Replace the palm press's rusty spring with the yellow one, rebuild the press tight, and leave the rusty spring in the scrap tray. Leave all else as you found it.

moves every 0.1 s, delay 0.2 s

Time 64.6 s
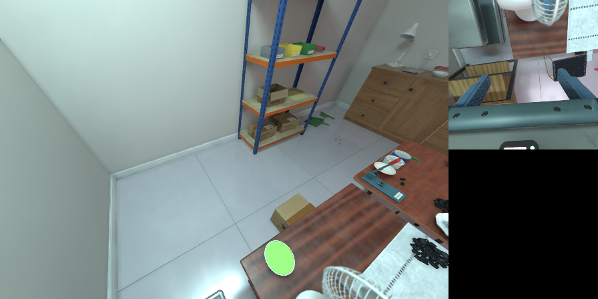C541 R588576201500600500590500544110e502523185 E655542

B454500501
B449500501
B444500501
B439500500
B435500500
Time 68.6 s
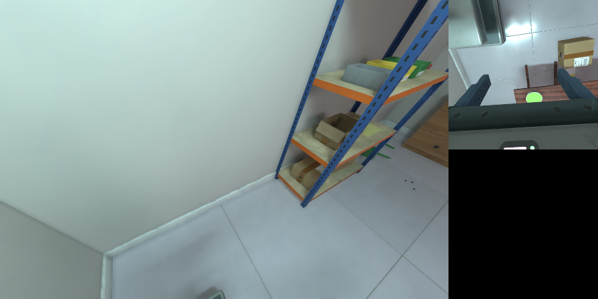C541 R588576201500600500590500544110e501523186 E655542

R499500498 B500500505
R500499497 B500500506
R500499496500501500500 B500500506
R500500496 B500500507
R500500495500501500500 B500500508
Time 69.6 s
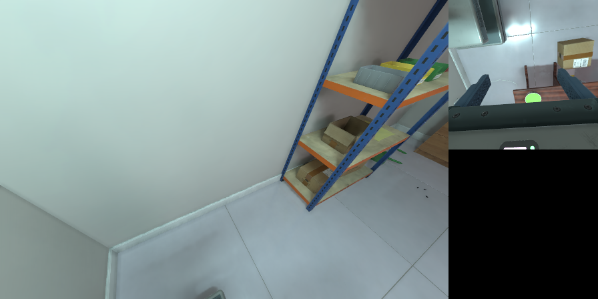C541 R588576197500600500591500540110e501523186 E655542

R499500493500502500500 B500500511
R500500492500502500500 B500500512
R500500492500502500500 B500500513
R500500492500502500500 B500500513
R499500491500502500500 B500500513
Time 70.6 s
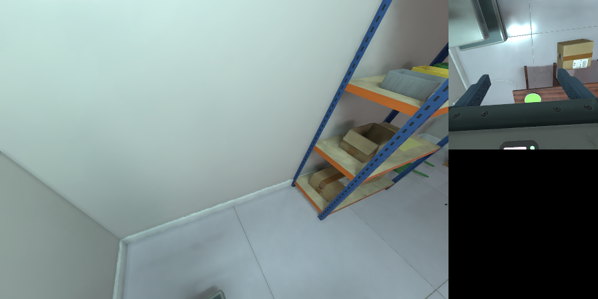C541 R588576189500600500594500533110e500522184 E655542

R499500488500503500500 B500500517
R499500488500503500500 B500500517
R498500487500503500500 B500500518
R498500486499503500500 B500500519
R498499486499504500500 B500500519
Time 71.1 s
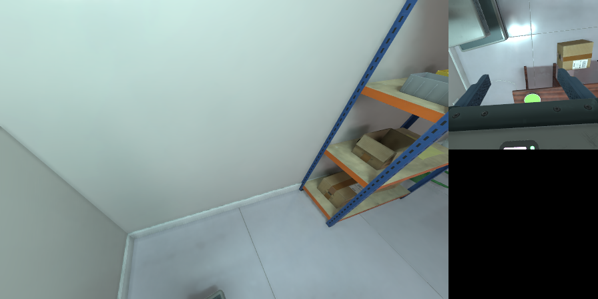C541 R587576183500600500596500528110e499522183 E655542

R497500486500504500500 B500500520
R497500486500504500500 B500500520
R497500485500504500500 B500500521
R497500485500504500500 B500500521
R496500484500504500500 B500500521
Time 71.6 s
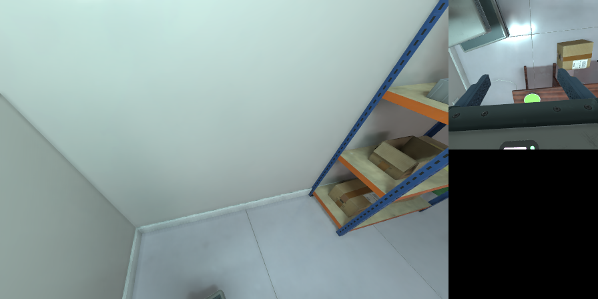C541 R586576175500600499598500522110e498522182 E655542

R496500484500504500500 B500500521
R496500484500504500500 B500500522
R496500484500504500500 B500500523
R495500484500505500500 B500500523
R495500483500505500500 B500500523
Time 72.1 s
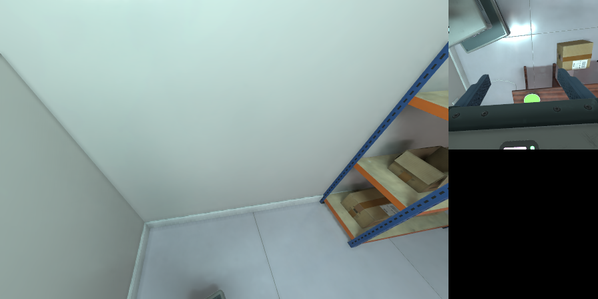C541 R584576167500600500599500514110e497522181 E655542

R494500483500505500500 B500500524
R494499483500504500500 B500500524
R494499483500504500500 B500500525
R493500482500505500500 B500500524
R493500482499505500500 B500500525
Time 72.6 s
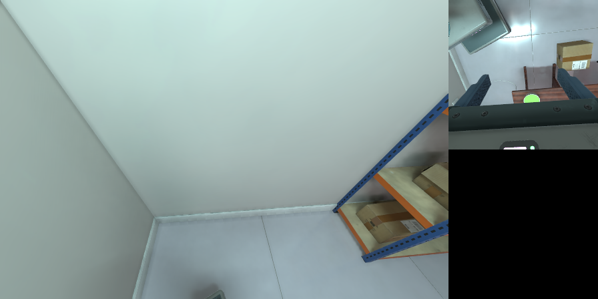C541 R582576159500600500600500506110e496522180 E655542

R492500482499505500500 B500500525
R492500482500505500500 B500500526
R491500483500505500500 B500500526
R491500483500505500500 B500500526
R491500482500505500500 B500500526
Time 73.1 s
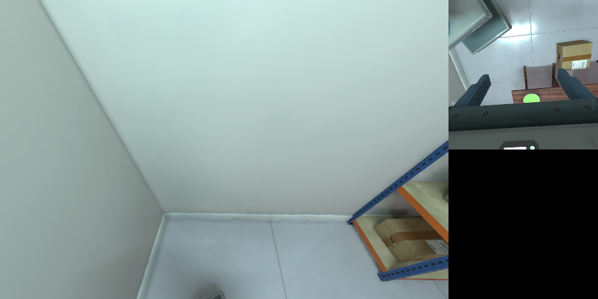C541 R578576150500600500600500497110e495522179 E655542

R491500482500506500500 B500500526
R490500482500506500500 B500500527
R489500483500505500500 B500500527
R489500483500505500500 B500500527
R489500482500506500500 B500500527
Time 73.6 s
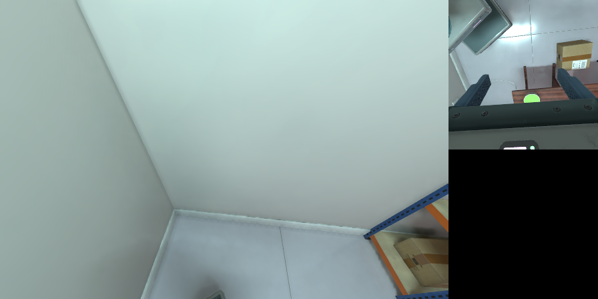C541 R573576141500600500599500488110e493522178 E655542

R489499482500506500500 B500500527
R488500483500505500500 B500500527
R487500483500505500500 B500500527
R487500483500505500500 B500500528
R487500483500506500500 B500500528
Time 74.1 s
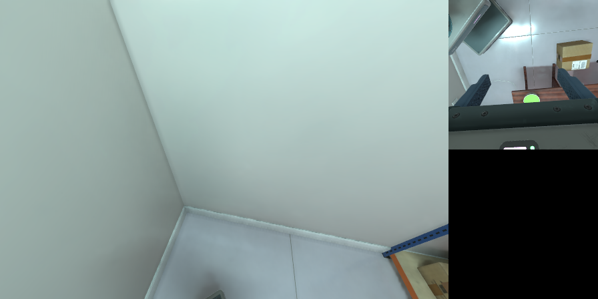C541 R567576132500600500598500479110e492522177 E655542

R487500484500506500500 B500500528
R486500483499506500500 B500500527
R485500483499505501500 B500500527
R485500484500505501500 B500500527
R485500485500505500500 B500500528
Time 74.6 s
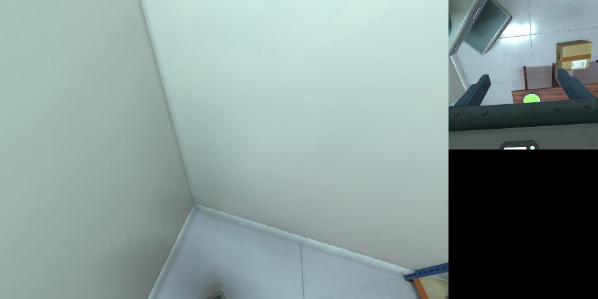C541 R561576123500600499595500469110e491521177 E655542

R485500485500506500500 B500500528
R485499486500506500500 B500500527
R485500485500506500500 B500500527
R484500485500505500500 B500500527
R483500486500505500500 B500500527
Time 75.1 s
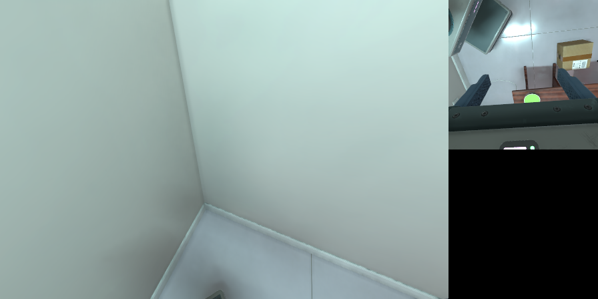C541 R553576115500600500591500460110e489521176 E655542

R484500487500505500500 B500500527
R484500487500506500500 B500500527
R483500487500506500500 B500500527
R483500488500506500500 B500500526
R483500488500505500500 B500500526
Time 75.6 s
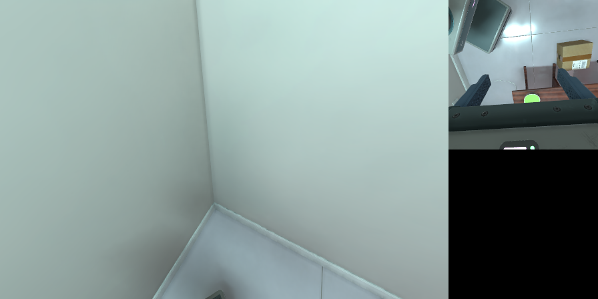C541 R545576108500600500587500451110e488521175 E655542

R483499488500505500500 B500500526
R483499489500505500500 B500500526
R482500489499505500500 B500500526
R482500490499505501500 B500500525
R483500490500505501500 B500500525
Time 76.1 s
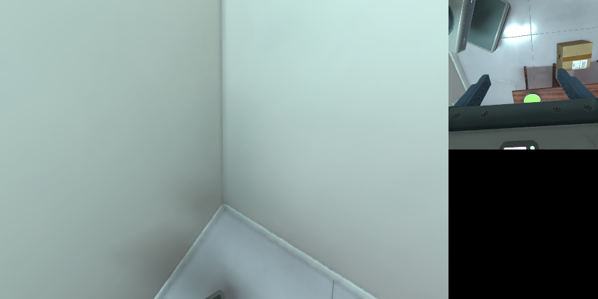C541 R536576102500600500582500443110e487521175 E655542

R483500490500505500500 B500500524
R483500491500505500500 B500500524
R482500492500506500500 B500500524
R483500492500505500500 B500500524
R483500492500505500500 B500500524
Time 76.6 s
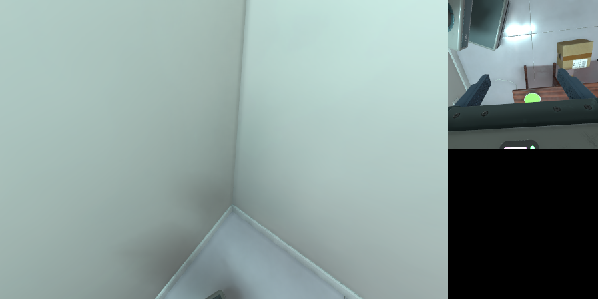C541 R528576097500600500577500436110e486521175 E655542

R483500492500505500500 B500500523
R483500493500505500500 B500500522
R483500493500505500500 B500500522
R483500494500504500500 B500500522
R484500494500504500500 B500500522
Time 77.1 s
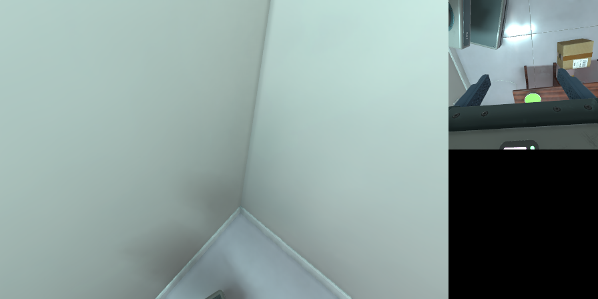C541 R519576093500600500571500429110e485521175 E655542

R484500495500504500500 B500500521
R484499495500505501500 B500500520
R485500495500504501500 B500500520
R485500495500504500500 B500500519
R484500496500504500500 B500500519
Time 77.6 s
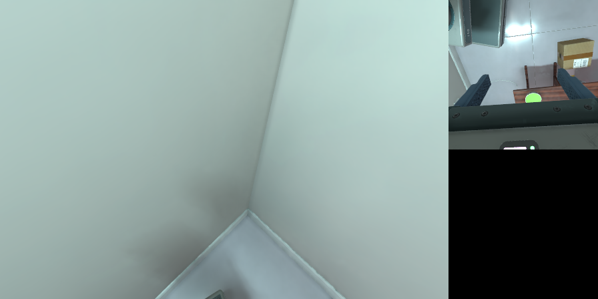C541 R511576091499600500565500424110e485521174 E655542

R485500496500504500500 B500500518
R486500496500504500500 B500500518
R486500497500504500500 B500500518
R486500498500504500500 B500500517
R487500498500504500500 B500500517
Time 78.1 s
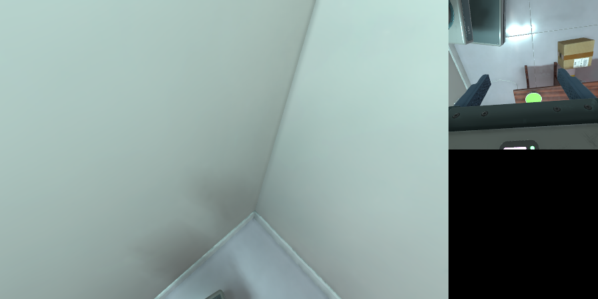C541 R503576088500600500559500420110e484521174 E655542

R487500497500503500500 B500500516
R487500497500503500500 B500500515
R487500498500503500500 B500500514
R488500498500503500500 B500500514
R489500498500503500500 B500500514
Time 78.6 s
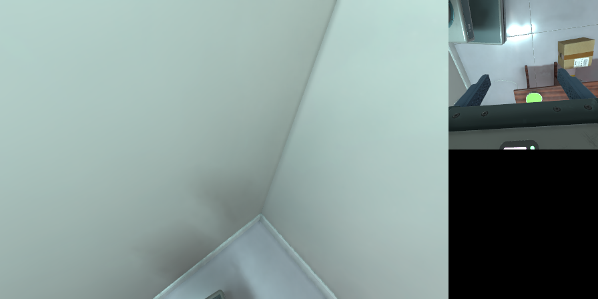C541 R496576087500600500554500416110e484521174 E655542

R490500498500503501500 B500500513
R489500499500503501500 B500500512
R489500499500503500500 B500500511
R490500499 B500500511
R491500499500502500500 B500500511
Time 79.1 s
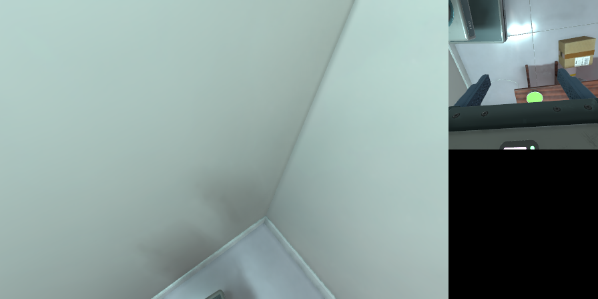C541 R491576086499600500550501413110e484521174 E655542

R492500499500502500500 B500500510
R492500500500503500500 B500500509
R492500500 B500500508
R493500500500502500500 B500500508
R493500499500502500500 B500500507
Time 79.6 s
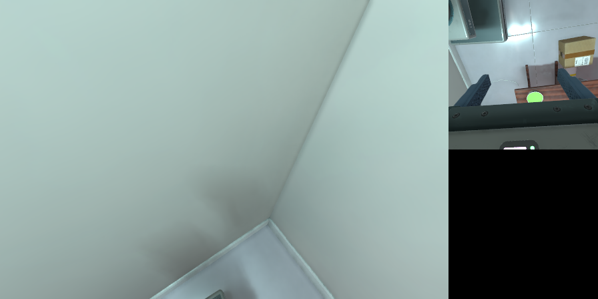C541 R486576086500600500546500411110e483522174 E655542

R494500499 B500500507
R494500500500501500500 B500500506
R495500500500501500500 B500500505
R495500500500502500500 B500500504
R496500499 B500500504
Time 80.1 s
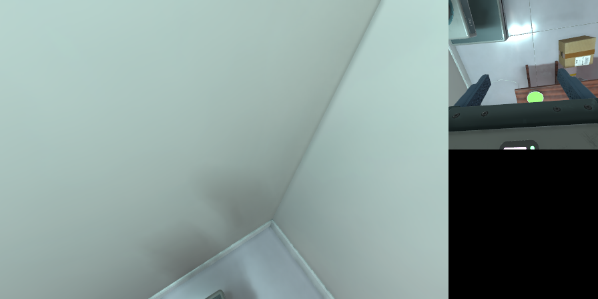C541 R483576086500600500544500410110e483522173 E655542

R497499500 B500500504
R497500500
R497500500500501500500 B500500502
R497500500
hold
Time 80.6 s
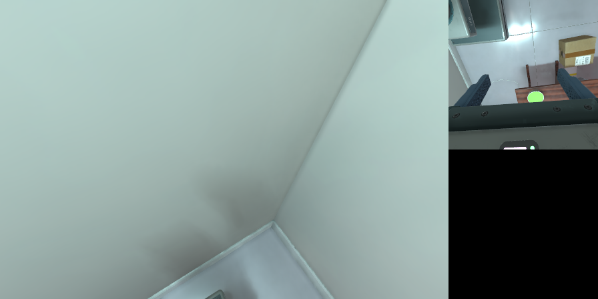C541 R481576085500600500542500409110e483522173 E655542

R498500500
hold
hold
hold
E499500
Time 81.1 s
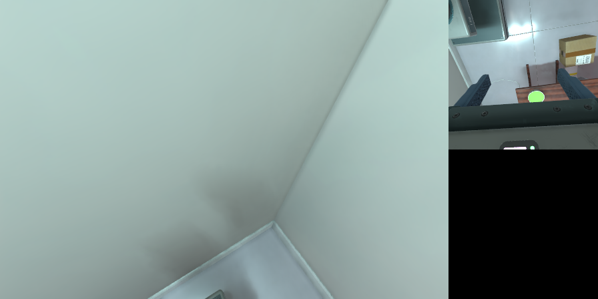C541 R480576085500600500542500409110e483522173 E655542

E489500
E472500
E448500
E422500
E397500
E374500
E355500
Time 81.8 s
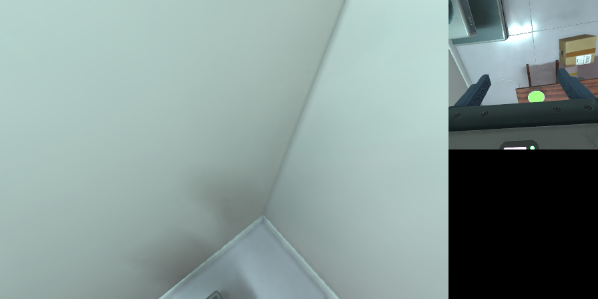C541 R505576084500600500556500417110e493522171 E645542

E338500
E325500
E315500
E310500
E309500
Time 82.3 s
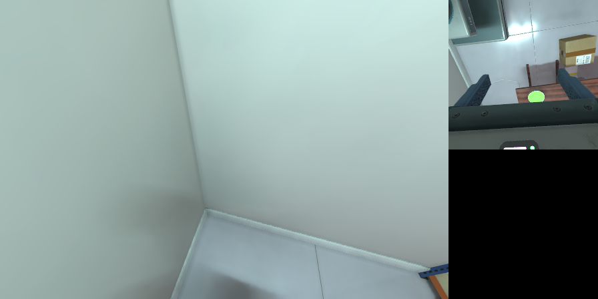C541 R602576123500600500597500477110e535522179 E603542

E313500
E320500
E332500
E347500
E366500
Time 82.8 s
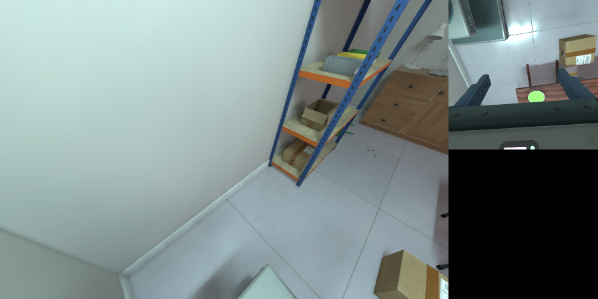C541 R647576252500600500574500568110e563522228 E547542

E388500
E412500
E438500
hold
hold
